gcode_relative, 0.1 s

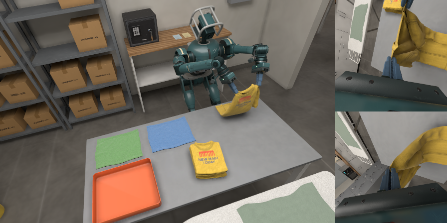R 676 -76 1081, 57 35 -74, -79 -1 -61, 4. L 674 82 1092, 58 -32 -75, -79 -1 -61, 2. Base. Camera 1484 -670 1818, -72 14 -68, 27 96 -9

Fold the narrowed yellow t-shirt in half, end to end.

T1 G91 G1 X0.0 Y0.0 Z0.0 A0.0 B0.0 C0.0 S0.0
T2 G91 G1 X0.0 Y0.0 Z0.0 A0.0 B0.0 C0.0 S0.1
